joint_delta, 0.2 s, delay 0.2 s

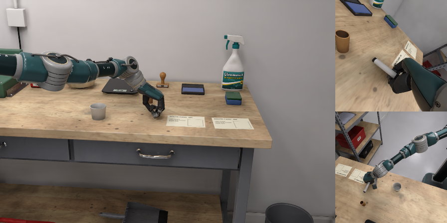R joints 62 52 -48 26 35 -59 57, 559 -709 14, 0 0 -100, 21 -98 0, 0, tips 18 49 118, 20 55 124, 5 50 120, -12 51 120, -28 56 109. Torso joints 755. Camera -783 -828 567, 93 4 -37, 6 -100 3

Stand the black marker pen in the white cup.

R500504501508500494500522t497475507i500514502m499519506r500515502l499515502
